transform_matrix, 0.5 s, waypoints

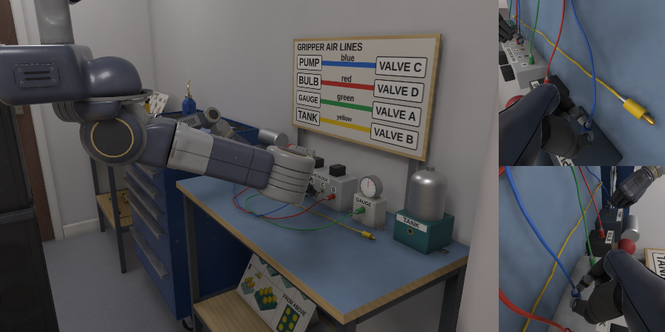R 681 -10 51, 71 0 -71, 0 100 0, 3, tips 16 33 124, 16 58 126, 7 45 63, -10 43 57, -22 42 51. L 683 363 50, 71 22 -67, 1 95 31, 3, tips 15 -34 124, 16 -59 125, 6 -45 63, -10 -43 57, -22 -41 51. Base. Camera -54 -874 495, 49 82 -30, 86 -52 -2
right matrix: -0.707 -0.001 0.707 0.681 -0.002 1.000 -0.002 -0.010 -0.707 -0.003 -0.707 0.051; gripper: 0.003; thumb: 0.016 0.033 0.124; index: 0.016 0.058 0.126; middle: 0.007 0.045 0.063; ring: -0.010 0.043 0.057; little: -0.022 0.042 0.051
left matrix: -0.706 0.005 0.708 0.683 0.226 0.949 0.218 0.363 -0.671 0.314 -0.672 0.050; gripper: 0.003; thumb: 0.015 -0.034 0.124; index: 0.016 -0.059 0.125; middle: 0.006 -0.045 0.063; ring: -0.010 -0.043 0.057; little: -0.022 -0.041 0.051
base: 0.000 0.000 0.000

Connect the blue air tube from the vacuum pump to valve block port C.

right matrix: -0.708 -0.052 0.704 0.692 -0.033 0.999 0.040 -0.008 -0.705 0.005 -0.709 0.052; gripper: 0.000; thumb: 0.017 0.042 0.122; index: 0.017 0.050 0.124
left matrix: -0.709 0.023 0.705 0.694 0.236 0.949 0.207 0.362 -0.665 0.313 -0.678 0.051; gripper: 0.000; thumb: 0.016 -0.040 0.122; index: 0.017 -0.052 0.123; middle: 0.006 -0.044 0.063; little: -0.021 -0.041 0.051
